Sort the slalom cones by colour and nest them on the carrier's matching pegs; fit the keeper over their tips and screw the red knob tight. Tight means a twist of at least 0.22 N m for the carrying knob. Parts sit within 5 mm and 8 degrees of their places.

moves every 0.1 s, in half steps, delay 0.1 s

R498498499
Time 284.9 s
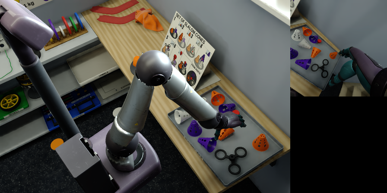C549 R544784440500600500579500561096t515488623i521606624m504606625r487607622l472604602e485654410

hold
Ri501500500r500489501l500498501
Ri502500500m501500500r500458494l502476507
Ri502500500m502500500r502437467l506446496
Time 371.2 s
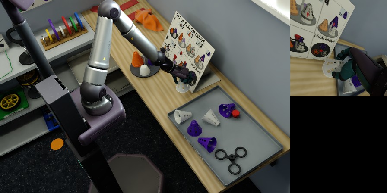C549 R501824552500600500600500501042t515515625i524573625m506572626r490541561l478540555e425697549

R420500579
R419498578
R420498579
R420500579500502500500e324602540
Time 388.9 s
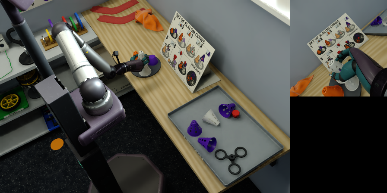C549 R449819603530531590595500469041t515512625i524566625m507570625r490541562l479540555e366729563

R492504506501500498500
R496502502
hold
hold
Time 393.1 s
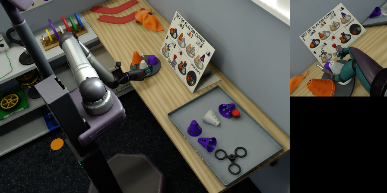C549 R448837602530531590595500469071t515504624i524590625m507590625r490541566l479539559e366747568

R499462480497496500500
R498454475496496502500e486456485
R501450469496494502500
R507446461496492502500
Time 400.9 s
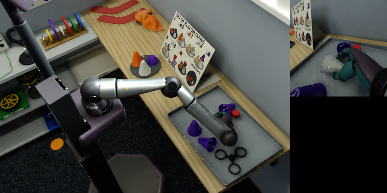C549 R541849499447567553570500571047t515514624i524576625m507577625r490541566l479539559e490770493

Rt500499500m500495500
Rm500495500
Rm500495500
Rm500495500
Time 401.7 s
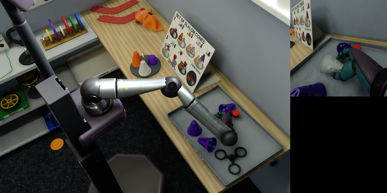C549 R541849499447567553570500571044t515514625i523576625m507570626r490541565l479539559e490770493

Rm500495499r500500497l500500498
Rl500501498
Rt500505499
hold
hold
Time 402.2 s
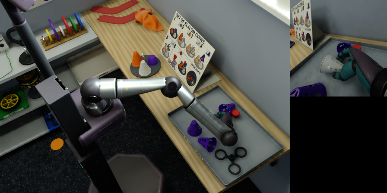C549 R541849499447567553570500571043t515514625i523575625m507570626r490541561l479540555e490770493

R497494500
R499488502498500499500
R499478502
R497468500
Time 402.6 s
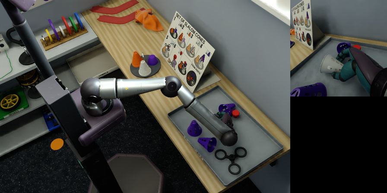C549 R541848499447567552570500571043t515514624i523575625m507570626r490541561l479540555e490768494

R497458500497498497500
R496450499
R495442503495496496500
R492438506495494496500
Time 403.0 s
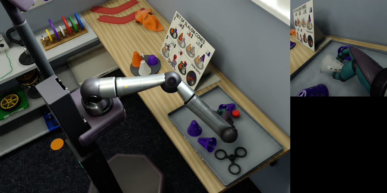C549 R541841499448568551570500571043t515514624i523575625m507570626r490541561l479540555e491762498

R488436514494492492500
R482440521491488489500
R471448530489486485500
R463454542486482482500e477452584
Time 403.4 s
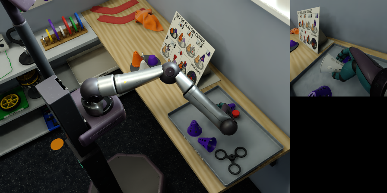C549 R539831501449573545566500575043t515514624i523575625m507570626r490541561l479540555e489752506

R452462551484480478500
R446466559481476476500
R442470563481474473500
R442472563481474470500
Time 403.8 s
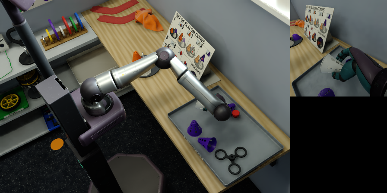C549 R531825510455583532557500582043t515514624i523575625m507570626r490541561l479540555e483743524

R439474563484474470500
R439476563484474470500
R439476563485472471500e421466593
R440474562487472470500
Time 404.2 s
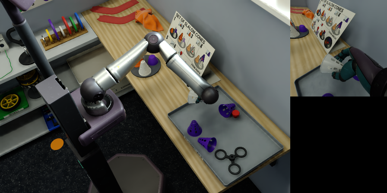C549 R522821520467593516543499590043t515514624i523575625m507570626r490541561l479540555e471735541

R439474561488474468500
R437474562489474467500
R437476559489474467500
R436476558492474466500e396472561
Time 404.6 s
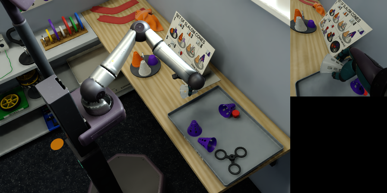C549 R512817531485599505528500596043t515514624i523575625m507570626r490541561l479540555e454729555

R437478557494474468500
R437478559496474468500
R437482559496472468500
R437486559496472468500e392482535
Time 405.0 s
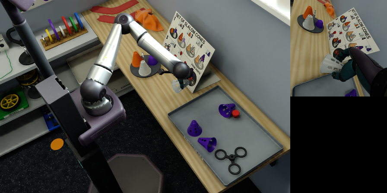C549 R502813541504600500513500599043t515514624i523575625m507570626r490541561l479540555e436724563

R436490561498472469500e393492531
R436494564501472469500
R436496564504470469500
R436500561504470469500
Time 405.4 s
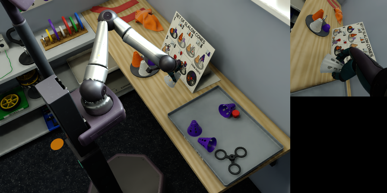C549 R492812553524597501495500600043t515514624i523575625m507570626r490541561l479540555e417722568

R436502561505470470500e401502509
R436504564508470470500e406510508
R436504564508470470500e407512503
R437504562509470471500e412514500
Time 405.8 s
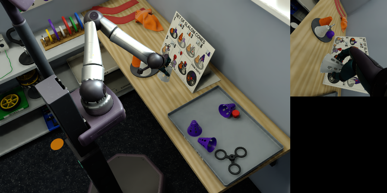C549 R482812565540591510477500597043t515514624i523575625m507570626r490541561l479540555e400723570

R437504559509470471500e415516497
R436504558512470471500e420518494
R434504557514470472500e423520494
R434504557515468474500e429524493
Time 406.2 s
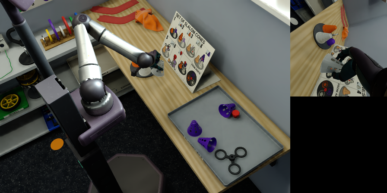C549 R471812576553582523460500592043t515514624i523575625m507570626r490541561l479540555e386726569

R436504555515468474500e436528491
R438506555518468473500e440532493
R441506555520470475500e444534494
R444508555520472477500
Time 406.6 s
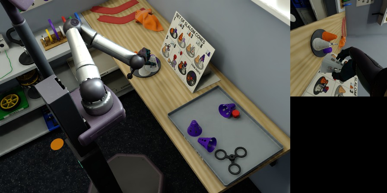C549 R461813587559569541443500582043t515514624i523575625m507570626r490541561l479540555e375731568

R447510554518474479500
R449514551516476482500
R458516545513482485500
R464514538512486489500
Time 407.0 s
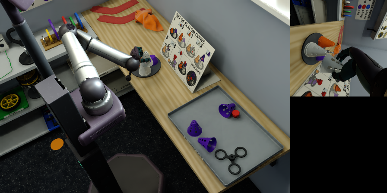C549 R451815598560557556431500573043t515514624i523575625m507570626r490541561l479540555e369737567

R471512530509490492500e476526494
R477512523507492495500e481520497
R484508515505496497500
R491506508
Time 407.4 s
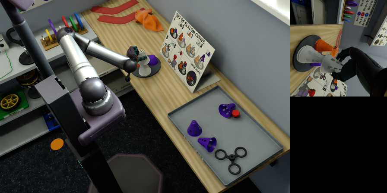C549 R447817604559551563427500568043t515514624i523575625m507570626r490541561l479540555e366740566

R496502502501498498500
hold
hold
hold
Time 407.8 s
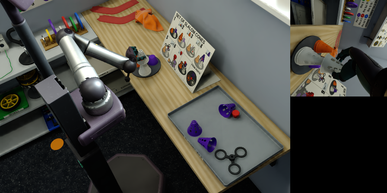C549 R446817605558550564426500568043t515514624i523575625m507570626r490541561l479540555e366741566

hold
hold
R501498496
hold
hold
R501500496
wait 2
R500500497
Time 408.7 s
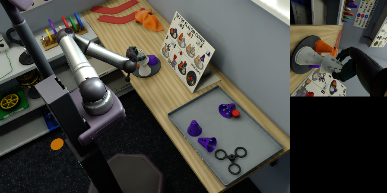C549 R446818604558550564426500568043t515514624i523575625m507570626r490541561l479540555e366741566

R498504499
R498512499
R500518497
R501526498
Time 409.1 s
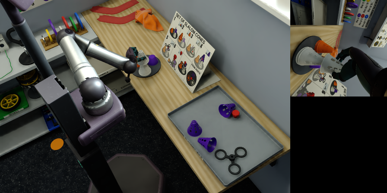C549 R446819605558550564426500568043t515514624i523575625m507570626r490541561l479540555e366742567

R501534498
R500538497
R500538497
R498540496e500534506
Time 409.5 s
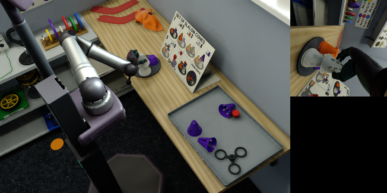C549 R446826605558550564426500568043t515514624i523575625m507570626r490541561l479540555e368747568

R500540497
R500540497
R500536497
R500532497
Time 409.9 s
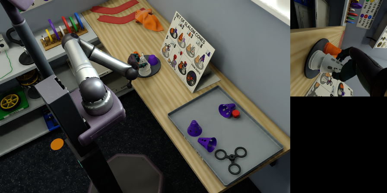C549 R446833605558550564426500568043t515514624i523575625m507570626r490541561l479540555e369752569

R498526499
R498518499
R498512499
hold
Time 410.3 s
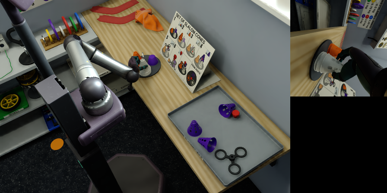C549 R446837605558550564426500568043t515514624i523575625m507570626r490541561l479540555e370755570

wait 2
Rt501504500m499498499r500501499
Rt500501500i500499500m500499500r500500499
Rt500499500i500501500m500501500r500499500
Rt500497500i500504500m501503500r500500501
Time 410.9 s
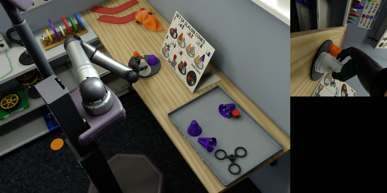C549 R446837605558550564426500568044t515514624i523575625m506570626r491541561l479541555e370755570

Rt500495500i500506500m500505500
Rt500492500i500509500m500515500r500500502l500500502
Rt500496500
Rt500499500r500499503
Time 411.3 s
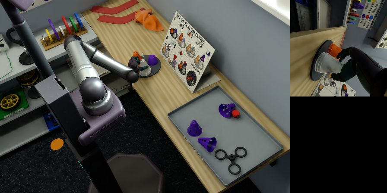C549 R446837605558550564426500568059t515507624i523583626m507580626r491541562l479540556e370755570

Rl500500502
Rt500501500
Rr499500502l500499502
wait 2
R498494496t500497500i500504500m500503500
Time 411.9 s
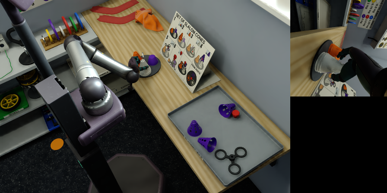C549 R446837605558550564426500568062t515508624i523585625m507586626r490540566l478540559e370755570

R498490496500502500500
R497480492
R495472490499502502500
R493460486497502503500
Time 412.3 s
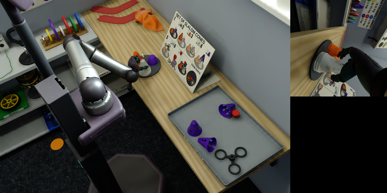C549 R445835604559550563427500568068t515505624i523588626m507589626r490540566l478540559e369753569

R495452485e481462488
R496446480496504505500
R498446475496506505500
R508448464493510508500
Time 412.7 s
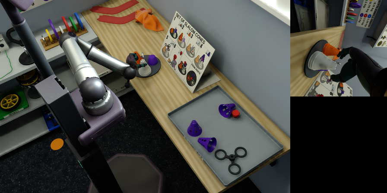C549 R444826601559553561429499570068t515505624i523589626m507589626r490540566l478540559e366745567

R516456455492514509500
R529464443489516512500
R538472432488520514500e524464503
R549480420485524517500e537472509
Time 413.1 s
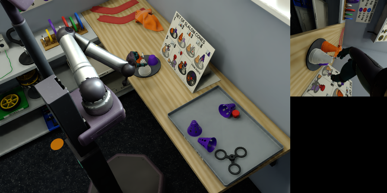C549 R448820592560560552435499576068t515505624i523589626m507589626r490540566l478540559e368737567

R554488414484526518500e546478514
R558492410486528519500e561480519
R559492408487528521500e571482520
R561490407487528521500e579486519
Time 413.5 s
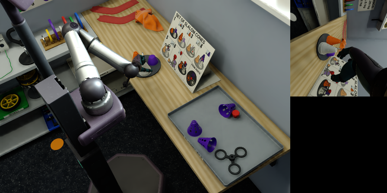C549 R458818576560571537448499586068t515505624i523589626m507589626r490540566l478540559e378734569

R561490407489528522500e588488518
R563490407489528522500e595492517
R566494406490528523500e603496516
R566496406490528523500e608500510
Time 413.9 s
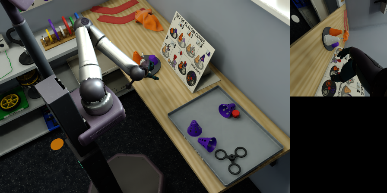C549 R468817560555581522463499593068t515505624i523589626m507589626r490540566l478540559e395732572

R566496406493528523500e615502505
R565496405493528523500e616502498
R563496404493528523500e618504490
R562494405494528524500e616504483
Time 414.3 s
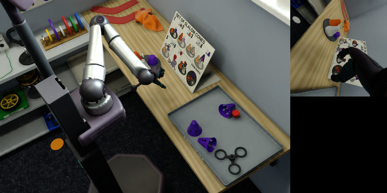C549 R479817543545589510480499598068t515505624i523589626m507589626r490540566l478540559e416733572

R563494407494528524500e616504474
R563494404497528524500e618508468
R565496402497528524500e618510460
R563496401500528524500e617510451
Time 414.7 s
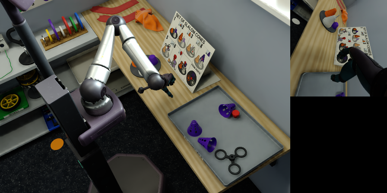C549 R490817526532595502496499600068t515505624i523589626m507589626r490540566l478540559e436734567

R565496402500528524500e613510445
R565496402500528524500e608510438
R563498404502528525500
R558500410501526523500e591484420
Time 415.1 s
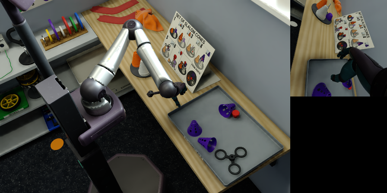C549 R500817509518598498513500599068t515505624i523589626m507589626r490540566l478540559e456735556

R553502419504524520500e580480421
R548508430504520517500
R541516438504516514500
R534528452504512511500
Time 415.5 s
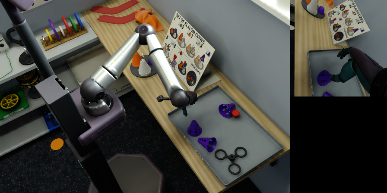C549 R509818496506600499526500597068t515505624i523589626m507589626r490540566l478540559e469734543

R526536461502508507500
R518540470500506506500
R513538477502504504500
R507534483
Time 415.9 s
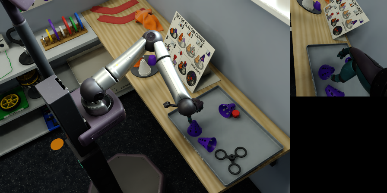C549 R512825491501600500530500595068t515505624i523589626m507589626r490540566l478540559e475738536

R506526487500502503500
R504520490
R502514494
hold
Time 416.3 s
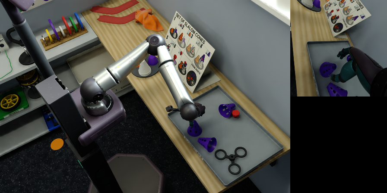C549 R513829489500600500531500595068t515505624i523589626m507589626r490540566l478540559e477741534

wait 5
R497498500
hold
hold
R497502500
R499506502
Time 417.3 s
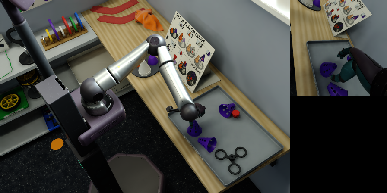C549 R513829489500600500531500595068t515505624i523589626m507589626r490540566l478540559e477741534

R499514502
R499522502e504522498
R499530502
R499536502
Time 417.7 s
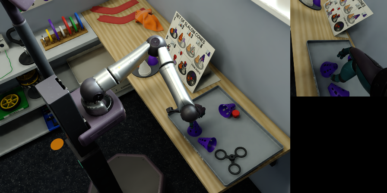C549 R513833489500600500531500595068t515505624i523589626m507589626r490540566l478540559e477744534

R499538504
R497540503
R497536503
R497532503
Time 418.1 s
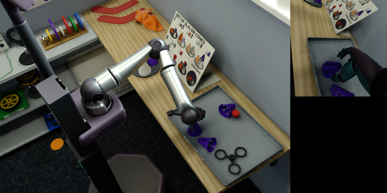C549 R513840490500600500531500595068t515505624i523589626m507589626r490540566l478540559e478748534

R499524502
R502516501
hold
hold
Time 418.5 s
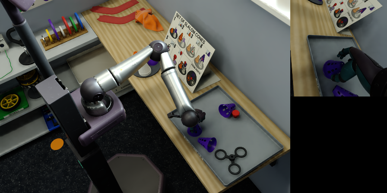C549 R514843490500600500531500595068t515505624i523589626m507589626r490540566l478540559e479750533

hold
Rt500505500i500496500m500495500
hold
Rt500505500i500496500m500495500
Rt500505500i500495500m500495500
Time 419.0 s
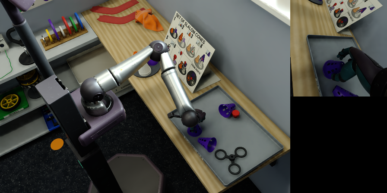C549 R514843491500600500531500595060t515510624i523585625m507584626r490540566l478540559e479750533

Rm500494500
Rt500504500i500495500m500494500
Rt500504500i500495500m500494500
Rt500504500i500495500m500494500
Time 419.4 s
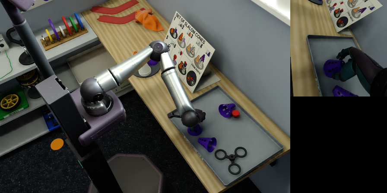C549 R514843491500600500531500595048t515514624i523579626m507577626r490540566l478540559e479750533

Rt500504500i500495500m500494500
Rt500499500i500495500m500499499
Ri500495500
Ri500495500
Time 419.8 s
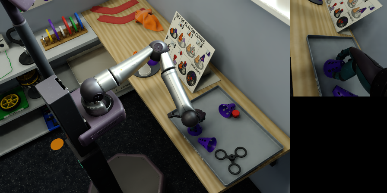C549 R514843491500600500531500595045t515514625i523573626m507574625r490540566l478540559e479750533

Rt500503500i500499500m500499500
Rt500507500i500499500m500497500r500501498l501500499
Rr500500497l501500498
Ri500497499l501500497
Rm499497499r500500497
